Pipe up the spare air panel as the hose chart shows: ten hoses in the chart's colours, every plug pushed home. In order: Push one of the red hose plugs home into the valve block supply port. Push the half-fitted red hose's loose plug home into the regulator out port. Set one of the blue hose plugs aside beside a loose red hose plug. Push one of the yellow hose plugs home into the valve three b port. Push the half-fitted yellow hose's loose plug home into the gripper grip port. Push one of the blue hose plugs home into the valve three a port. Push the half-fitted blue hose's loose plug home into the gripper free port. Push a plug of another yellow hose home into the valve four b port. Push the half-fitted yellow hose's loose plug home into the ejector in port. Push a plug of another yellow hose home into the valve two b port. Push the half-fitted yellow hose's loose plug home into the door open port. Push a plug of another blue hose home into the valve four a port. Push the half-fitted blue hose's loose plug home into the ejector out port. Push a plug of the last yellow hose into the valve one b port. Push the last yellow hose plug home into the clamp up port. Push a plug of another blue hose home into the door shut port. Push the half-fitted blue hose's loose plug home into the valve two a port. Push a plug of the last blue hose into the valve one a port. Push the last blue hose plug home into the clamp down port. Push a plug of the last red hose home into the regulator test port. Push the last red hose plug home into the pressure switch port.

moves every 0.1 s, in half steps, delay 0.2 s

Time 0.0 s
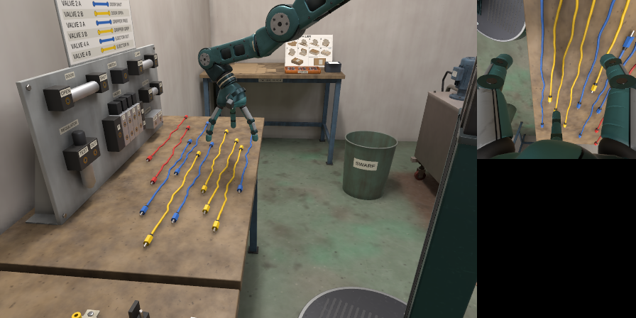C524 R494588503500600500415500553148t500416653i573542653m427542653e532505482

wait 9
R497500501
R489496506502500505500t500506500i495497500m505497500
R475490513506500511500t500512500i490494500m510494500
R458484522512500518500t500511500i490494500m510494500
R440476529516500524500t500509500i491495500m509495500
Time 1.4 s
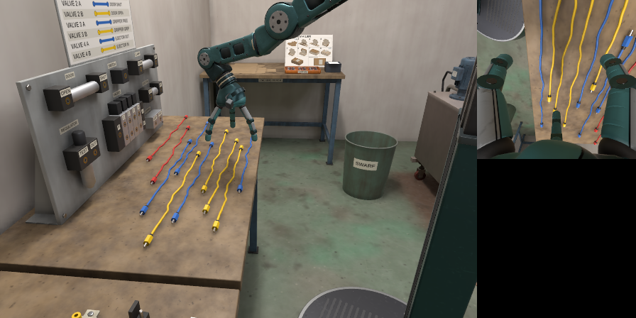C524 R493588504498600501415498553148t500417653i572541653m428541653e531505482

R431470530519500527500t500506500i491495500m509495500
R428464528519500527500t500505500i491495500m509495500
R430462517519502527500t500505500i491495500m509495500
R429458505520504530500t500507500i491495500m509495500
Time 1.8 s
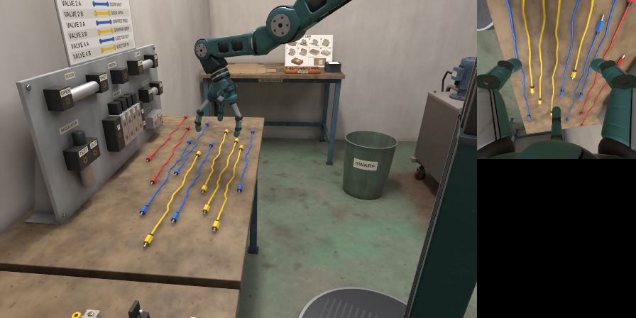C524 R480583510482598512417478552121t500431653i559534653m441534653e532506481

R436460482521504528500t500508500i491495500m509495500
R444462457518504525500t500508500i490494500m510494500
R463474426516506520500t500508499i490494499m510494499
R482484404512508514500t500508500i490494495m510494495
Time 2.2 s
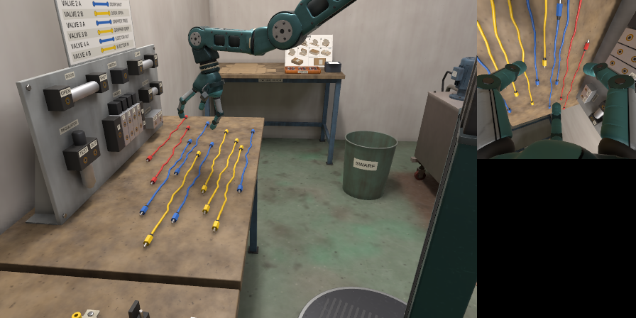C524 R465574511463589526425455549099t500439653i548528653m452528653e532510476

R493488391511508511500t500508500i490494490m510494490
R500484392510508513500t500509500i489494485m511494485
R505480394509508515500t500512494i490494488m510494488
R506476396506506516500t500512490i491495493m509495493
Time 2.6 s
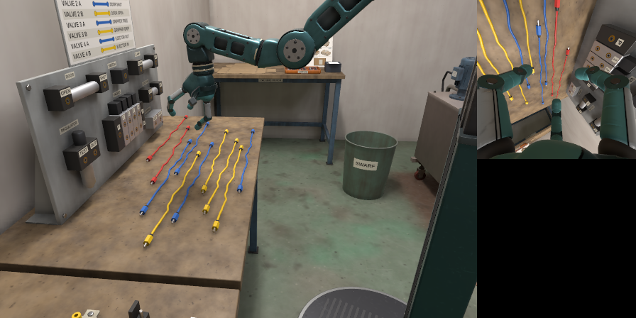C524 R459569492454581537434442547072t500449653i535520648m465520648e537520462

R511474396506506516500t500511487i497498498m503498498
R514472398504506517500t500511489i496498500m504498500
R518468399503506519500t500509493i497498500m503498500
R521464403502504520500t500507497
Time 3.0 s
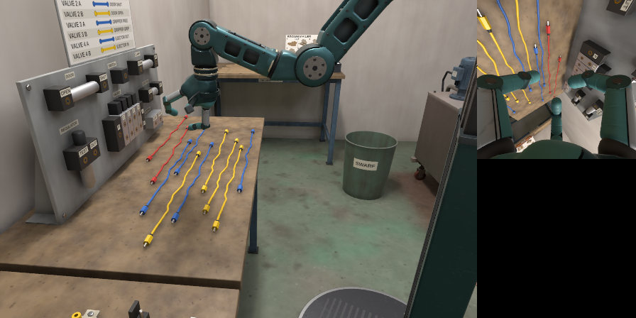C524 R461563469448573544444432547045t500463643i524514637m476514637e544528448

R523462403500502522500t500506500
R522460405497502523500t500498502i494496496m506496496
R522458405495502522500t500494501i499500500m501500500
R523456408493500521500t500500499
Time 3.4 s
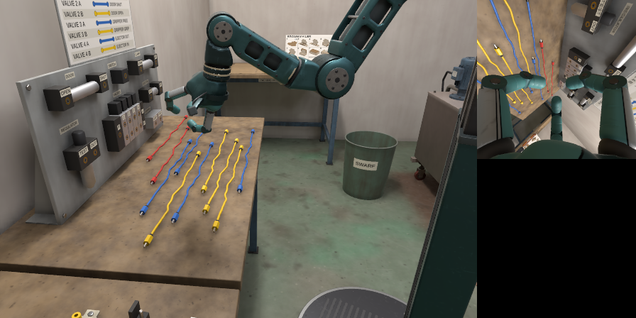C524 R465555447439564547457424548034t500474637i522512636m478512636e552532439

R526456407491498522500t500505499
R528454408491498522500t500506499
R532452412489498521500
R536454413486496522500
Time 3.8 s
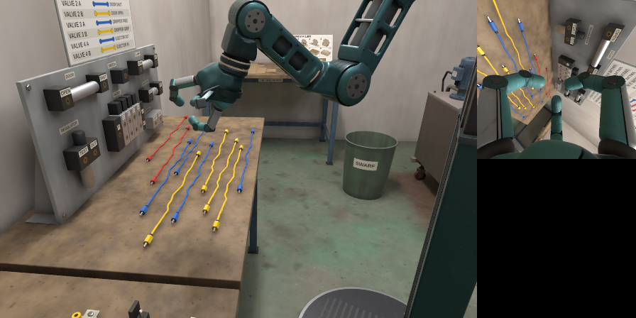C524 R471545426429555544470420552033t500473637i520512636m480512636e558534431

R540456415484496522500
R542454416483496519500
R545454417482494518500
R551454419480494518500
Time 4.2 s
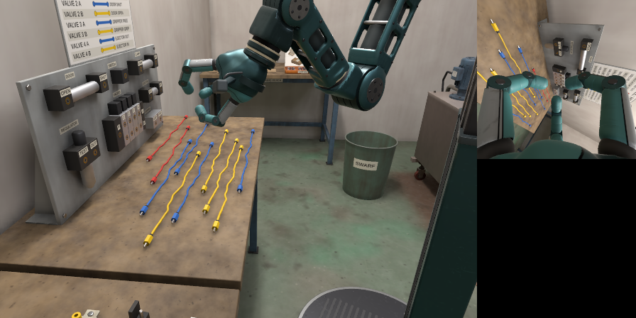C524 R478535407420547537482422560031t500476637i521512636m479512636e564535425

R556454423478492517500
R559454425476492516500
R559458431476492512500
R555460441478494510500
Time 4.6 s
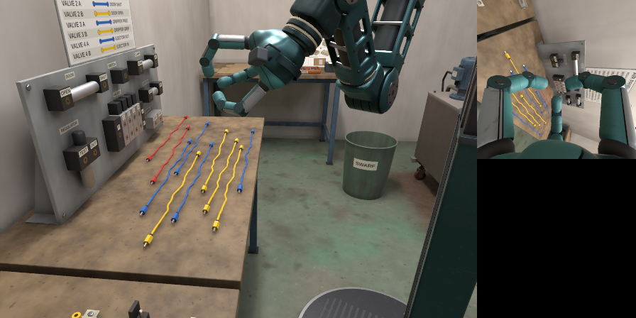C524 R489524388413541527489430570031t500476637i521512636m479512636e569536420

R549466451481494509500
R540474462484494506500
R527484477488496504500
R517490485493498501500
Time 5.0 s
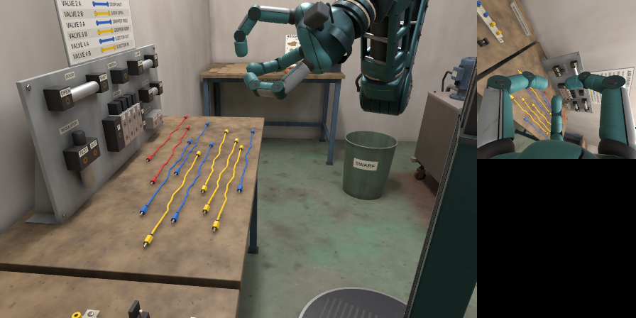C524 R502516375408537516490442581031t500476637i521512636m479512636e575535416

R509496495497498501500
R503498499
hold
hold
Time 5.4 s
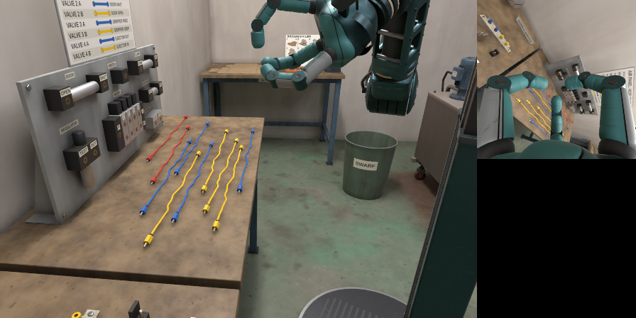C524 R506513371407536511489447584031t500476637i521512636m479512636e576535415

R498502499
R500510500e500510500
R500522500e500522500
R500532500e499534497
R500540500e500540500
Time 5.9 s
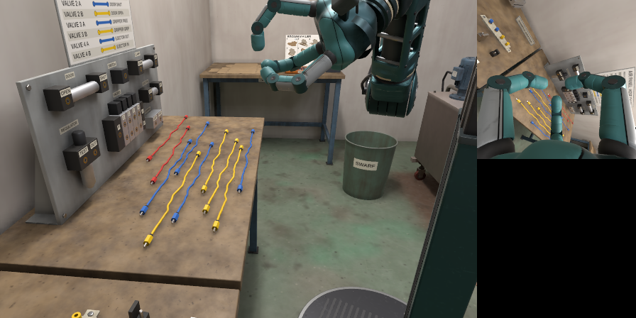C524 R506515371407536511489447584031t500476637i521512636m479512636e577536415

R500548500e502544505
R500550500e503544508
R499544502e503542503
R499540502e500540500
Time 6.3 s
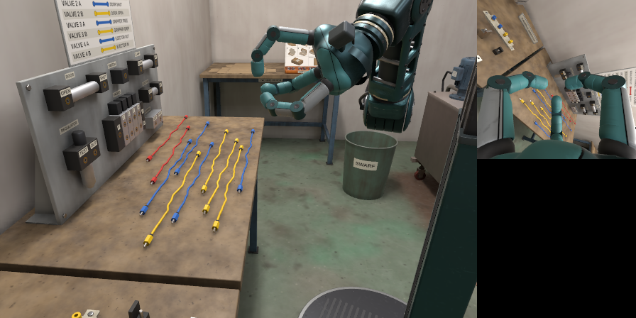C524 R506524371407536511489447584031t500476637i521512636m479512636e577545415

R500540500e500540500
R500542500e502540501
R500540500e500540500
R500540500e500540500
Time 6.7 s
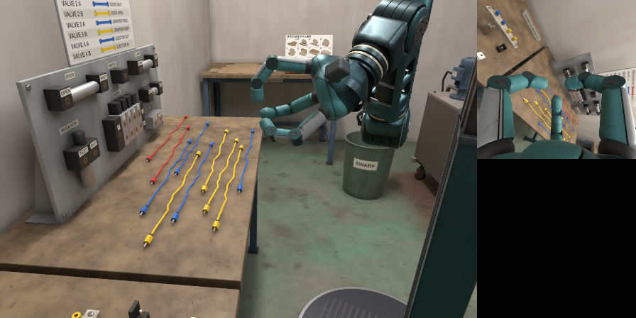C524 R506534371407536511489447584031t500476637i521512636m479512636e577554416

R500538500e499540497
R502538501e499540497
R500540500e501542498
R500540500e500542500
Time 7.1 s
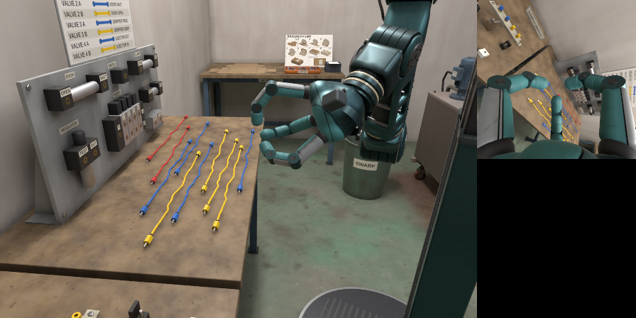C524 R506543371407536511489447584031t500476637i521512636m479512636e577563416

R500542500e500542500
R500542500e500542500
R500540500e500542500
R500538500e500540500
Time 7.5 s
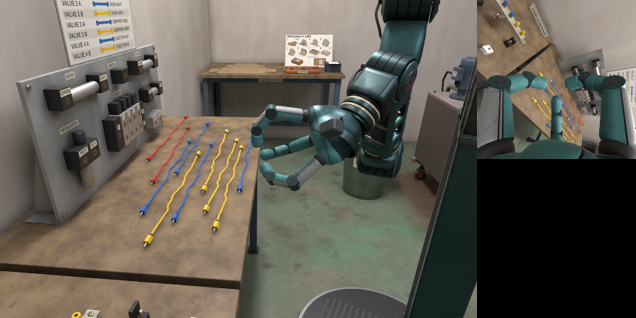C524 R506552371407536511489447584031t500476637i521512636m479512636e577572416

R500538500e500538500
R500536500e499538497
R500528500e495536491
R500516500e495524491
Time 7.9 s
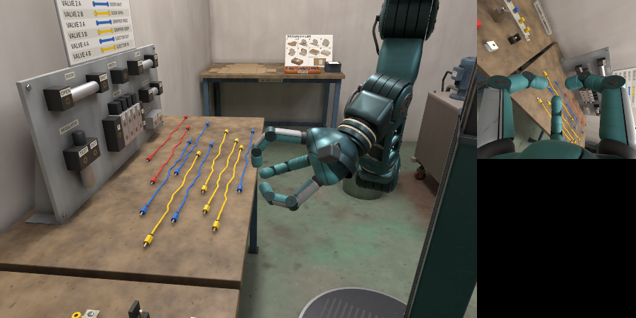C524 R506560371407536511489447584031t500476637i521512636m479512636e577581416

hold
hold
hold
hold
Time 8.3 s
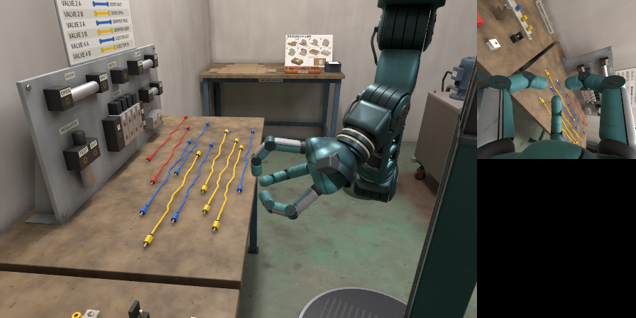C524 R506563371407536511489447584031t500476637i521512636m479512636e576586414

hold
R500502500 B502500497
B506500489
B511500478
R496500505 B517499467
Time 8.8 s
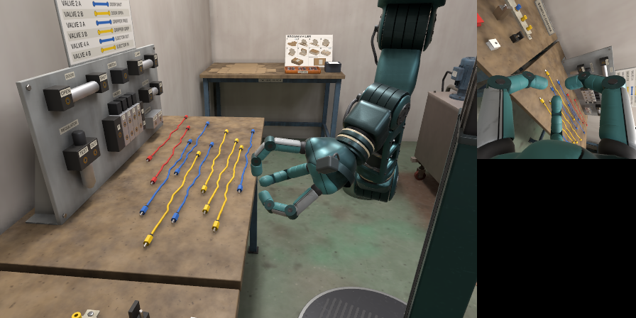C524 R506563371407536511489447584031t500476637i521512636m479512636e576586415

B523499457
B528499449
R498502504 B532498442
B536498434
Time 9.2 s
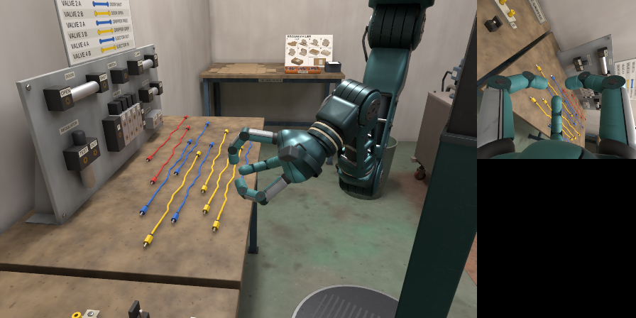C524 R494563385409536520497447584031t500476637i521512636m479512636e568586422

B538498429
B540497425
R501500503500502500500 B542497421
B543497422
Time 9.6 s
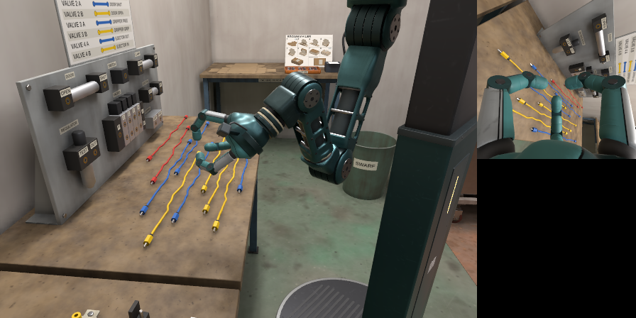C524 R475563418414536537514447583031t500476637i521512636m479512636e555586440

B542497422
B541497424
B539497428
B536497434
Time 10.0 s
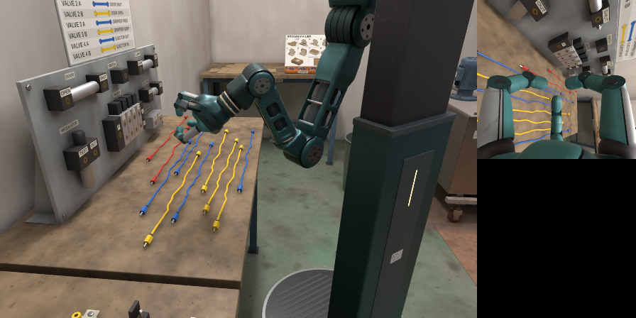C524 R460564463426536557534447577031t500476637i521512636m479512636e543586464

R501498498 B533498440
B529498449
B524499456
B519499465
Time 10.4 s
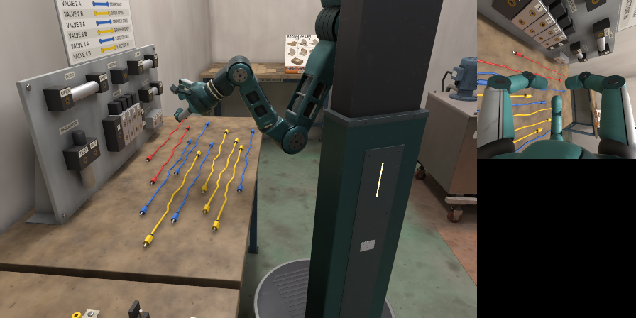C524 R456563503440536571549447569031t500476637i521512636m479512636e538586487

B513499475
R500500496 B508499486
R500500494 B504499498
R500500496500498500500 B505499510
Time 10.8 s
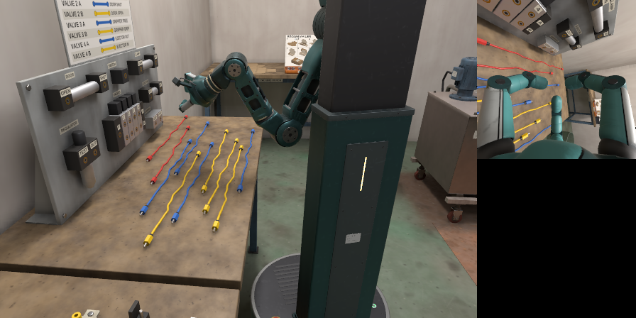C524 R458563525448536577557447563031t500476637i521512636m479512636e537586500

B510500525
R499500502 B517500541
B523501554
R499500502 B528501564
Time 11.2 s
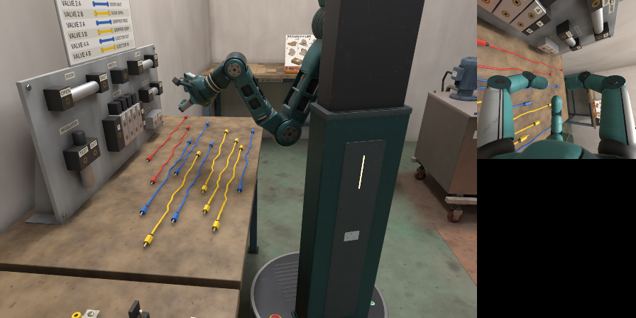C524 R456563524445536576554447565031t500476637i521512636m479512636e536586502

B531502571
B532502576
B532502576
B530502572
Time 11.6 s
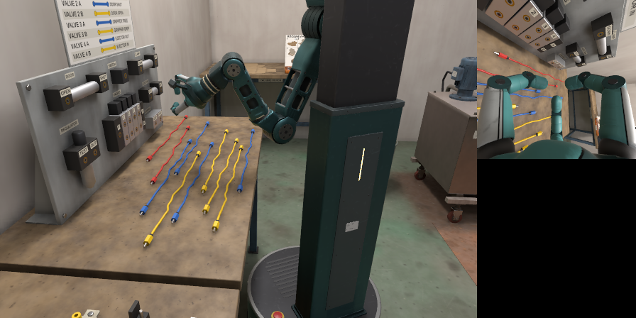C524 R449563514433536565542447573031t500476637i521512636m479512636e532586506

B528502567
B524502557
B519501543
B512501528
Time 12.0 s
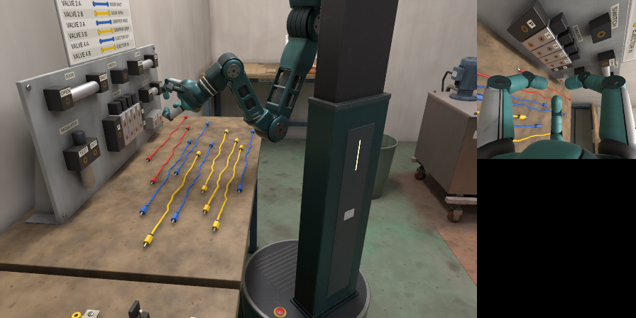C524 R444563500421536549526447581031t500476637i521512636m479512636e526586510

B506501513
R502500501
hold
hold
